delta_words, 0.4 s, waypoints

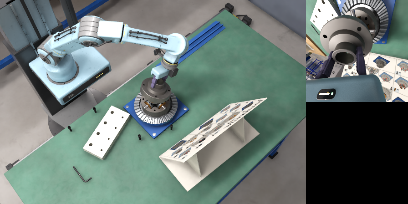R -8 1260 815, -30 91 -27, 68 41 61, 52. Base. Camera 1453, -3 87 49, 100 4 0

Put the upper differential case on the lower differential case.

R left 4 up 3 near 2 tipaway 2 tipright 3 close 10
